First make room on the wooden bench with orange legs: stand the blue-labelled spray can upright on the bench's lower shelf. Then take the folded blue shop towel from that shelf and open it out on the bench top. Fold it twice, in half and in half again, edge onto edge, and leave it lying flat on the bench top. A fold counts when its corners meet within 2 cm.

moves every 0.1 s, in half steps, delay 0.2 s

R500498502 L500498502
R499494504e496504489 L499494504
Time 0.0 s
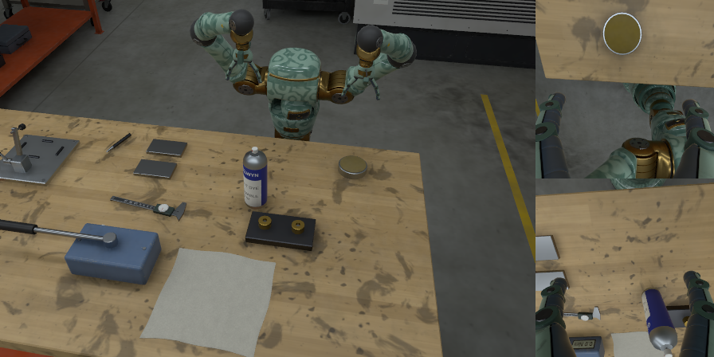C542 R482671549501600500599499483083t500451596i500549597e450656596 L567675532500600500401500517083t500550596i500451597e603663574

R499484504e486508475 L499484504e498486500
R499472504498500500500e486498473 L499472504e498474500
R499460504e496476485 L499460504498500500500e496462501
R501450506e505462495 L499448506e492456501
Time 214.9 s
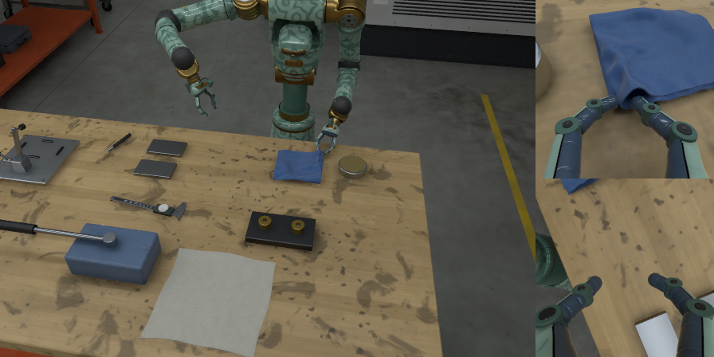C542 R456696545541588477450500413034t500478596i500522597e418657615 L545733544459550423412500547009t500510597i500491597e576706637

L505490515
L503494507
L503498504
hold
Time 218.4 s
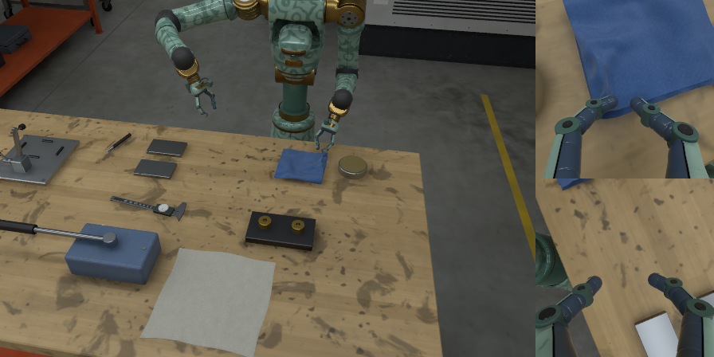C542 R456696545541588477450500413034t500478596i500522597e418657615 L543731542461572443418500557008t500509596i500490597e574709628

L506488509
L503496504
hold
hold
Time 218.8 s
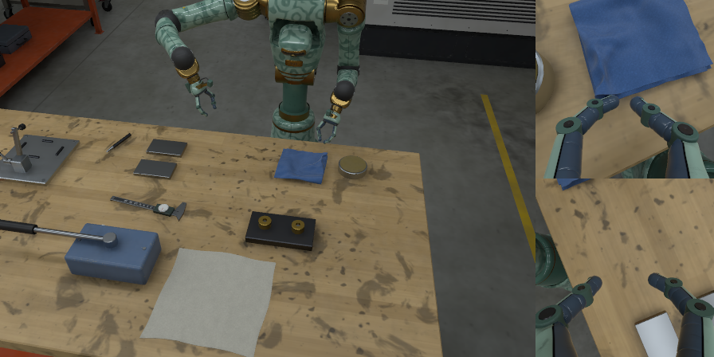C542 R456696545541588477450500413034t500478596i500522597e418658615 L545725547461572443418500557007t500509596i500491597e575708631

L510490500t500506501i500494500
L518478499t500516501i500484500
L530462496
L540450495
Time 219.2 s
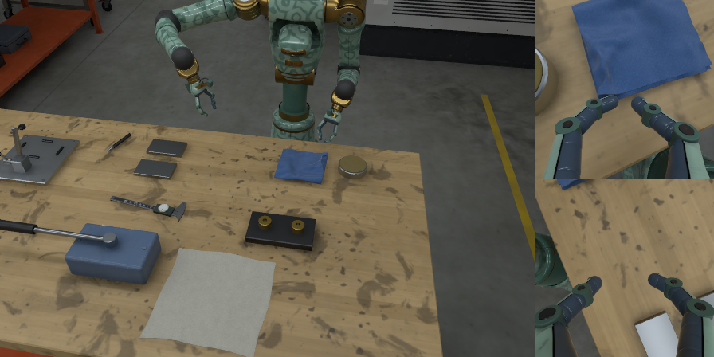C542 R456696545541588477450500413034t500478596i500522597e418658615 L546724546461572443418500557012t500512596i500489597e575708631

L547446491500504500500
L555446488502508500500
L562450484502514498500
L568454481502520498500
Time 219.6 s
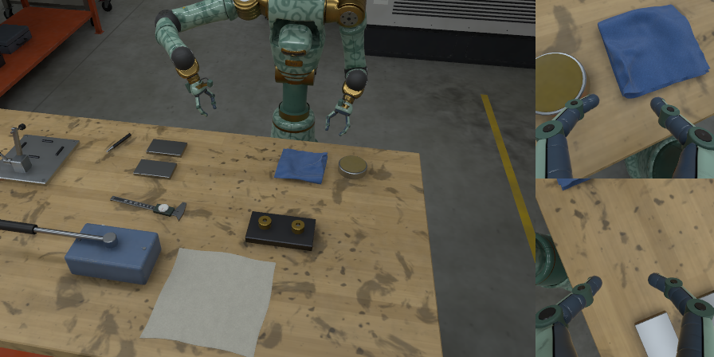C542 R456696545541588477450500413034t500478596i500522597e418658615 L555714545460572444419500559039t500525597i500476597e581708627

L571456479504524497500
L573458476504526497500
L571460477504526497500
L565462480504524497500
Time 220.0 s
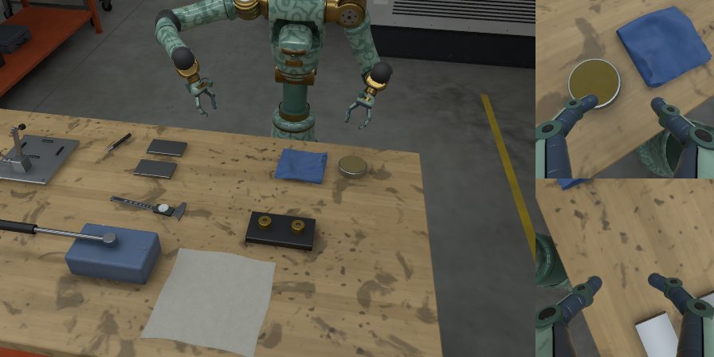C542 R456696545541588477450500413034t500478596i500522597e418657615 L569704540453575453429500570039t500525597i500475597e595705616

L550470487502518498500
L533480492502512498500
L516490497
hold
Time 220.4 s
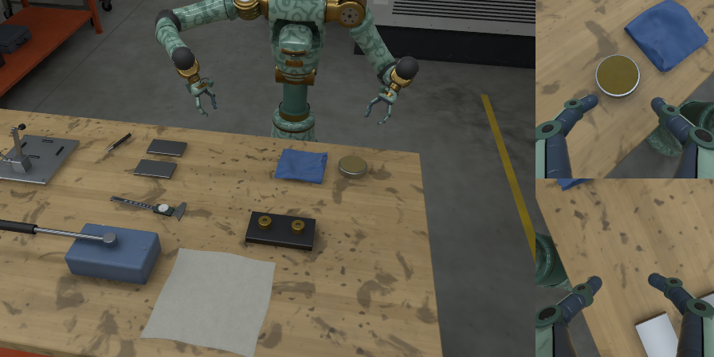C542 R456696545541588477450500413034t500478596i500522597e418657615 L581697537448576462441500581039t500525597i500475597e606698607

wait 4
L498500502
hold
hold
hold
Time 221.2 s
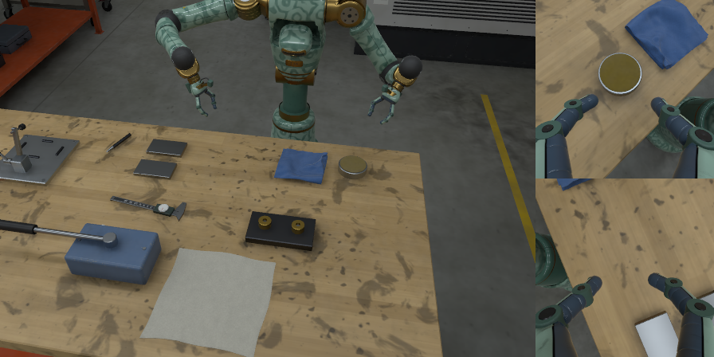C542 R456696545541588477450500413034t500478596i500522597e418657615 L582696536448577463442500581039t500525597i500475597e608697606

hold
hold
hold
hold
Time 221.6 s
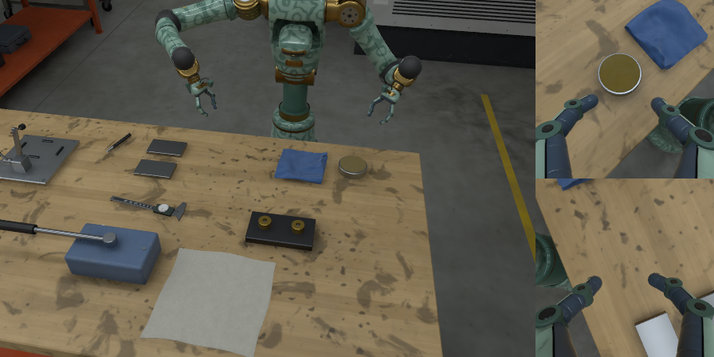C542 R456696545541588477450500413034t500478596i500522597e418657615 L582697536448577463442500581039t500525597i500475597e608697606

hold
hold
hold
hold
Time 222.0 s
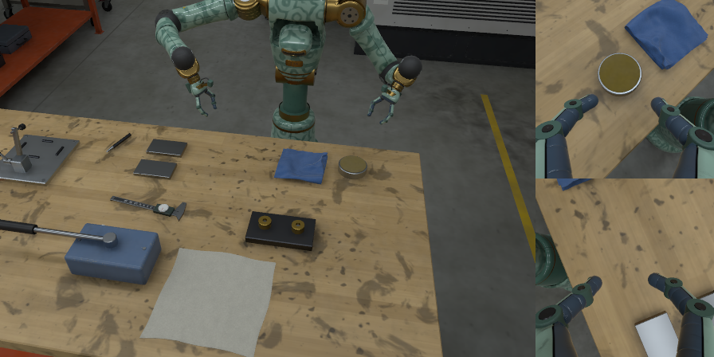C542 R456696545541588477450500413034t500478596i500522597e418657615 L582697536448577463442500581039t500525597i500475597e608697606

done
